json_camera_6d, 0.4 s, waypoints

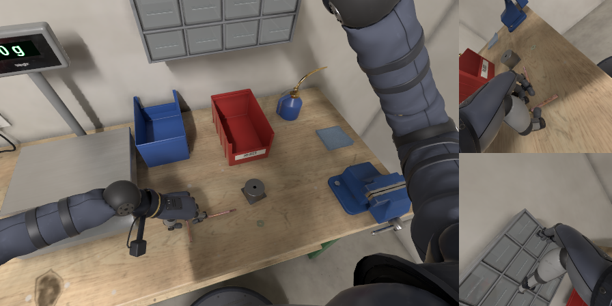R 101 -350 384, -64 -52 56, 75 -55 35, 96, tips 15 -12 123, 21 106 124, 4 106 125, -13 107 122, -28 104 102. L -116 198 631, 0 60 80, -96 22 -17, 14, tips 17 -26 107, 17 -68 108, 6 -43 74, -10 -40 66, -21 -39 59. Camera 645, 0 -60 -80
{"right": {"position": [0.101, -0.350, 0.384], "rotation": [-0.125, -0.647, -0.752, 0.754, -0.554, 0.352], "gripper": 0.096, "thumb": [0.015, -0.012, 0.123], "index": [0.021, 0.106, 0.124], "middle": [0.004, 0.106, 0.125], "ring": [-0.013, 0.107, 0.122], "little": [-0.028, 0.104, 0.102]}, "left": {"position": [-0.116, 0.198, 0.631], "rotation": [0.281, 0.765, -0.580, -0.960, 0.223, -0.170], "gripper": 0.014, "thumb": [0.017, -0.026, 0.107], "index": [0.017, -0.068, 0.108], "middle": [0.006, -0.043, 0.074], "ring": [-0.010, -0.040, 0.066], "little": [-0.021, -0.039, 0.059]}}

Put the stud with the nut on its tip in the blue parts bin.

{"right": {"position": [0.101, -0.350, 0.384], "rotation": [-0.125, -0.647, -0.752, 0.754, -0.555, 0.352], "gripper": 0.096, "thumb": [0.015, -0.012, 0.123], "index": [0.021, 0.106, 0.124], "middle": [0.004, 0.106, 0.125], "ring": [-0.013, 0.107, 0.122], "little": [-0.028, 0.104, 0.102]}, "left": {"position": [-0.116, 0.217, 0.652], "rotation": [0.277, 0.766, -0.580, -0.961, 0.221, -0.167], "gripper": 0.014, "thumb": [0.017, -0.026, 0.106], "index": [0.017, -0.068, 0.108], "middle": [0.006, -0.043, 0.074], "ring": [-0.010, -0.040, 0.066], "little": [-0.021, -0.039, 0.059]}}
